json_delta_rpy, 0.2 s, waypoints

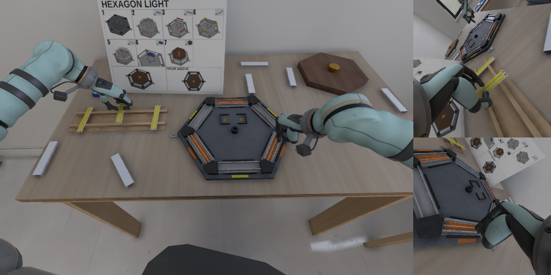R 489 -106 49, 0 0 -100, 79 61 0, 0, tips 18 37 67, 15 39 104, 5 37 62. L 513 387 53, 1 1 -100, -27 96 1, 7, tips 15 -24 91, 15 -51 92, 6 -37 54. Base. Head 12 46. Camera 144 18 493, 57 14 -81, 21 -98 -3

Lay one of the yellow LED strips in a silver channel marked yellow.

{"right": {"position": {"x": 5.1, "y": -8.9, "z": 11.9}, "rotation": {"roll": -0.1, "pitch": 0.0, "yaw": -0.5}, "thumb": {"thumb_x": 0.6, "thumb_y": 0.8, "thumb_z": 0.5}, "index": {"index_x": -0.3, "index_y": 0.5, "index_z": 0.4}, "middle": {"middle_x": -0.2, "middle_y": -0.6, "middle_z": 0.5}}, "left": {"position": {"x": 8.8, "y": -39.3, "z": 8.0}, "rotation": {"roll": 0.2, "pitch": -0.9, "yaw": 2.2}, "grip": 0.00, "thumb": {"thumb_x": 0.5, "thumb_y": -5.0, "thumb_z": -2.0}, "index": {"index_x": 0.8, "index_y": 4.8, "index_z": -2.1}, "middle": {"middle_x": 0.0, "middle_y": 0.0, "middle_z": -0.1}}, "base": {"forward": 0.0, "left": 0.1, "turn_left": 0.0}}
